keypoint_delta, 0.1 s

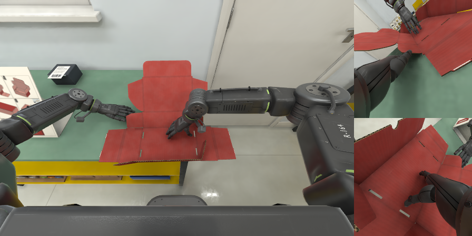R 45 522 280, 37 93 0, -93 37 0, 81, tips 15 24 105, 23 120 82, -2 130 83, -15 122 81, -32 104 71. L -291 558 377, 18 98 -3, -98 18 -12, 24, tips 46 -87 62, 22 -118 84, 4 -129 86, -15 -121 82, -33 -103 72. Base. Head 0 54. Camera 1307, 0 81 58, 100 0 0

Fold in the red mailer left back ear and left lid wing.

R499500500502500499502501500t500500500i500500500m510495507r501500500l500500500 L496487475500500499500500500t500500500i501500500m500499499r500500500 B500500500 E500500
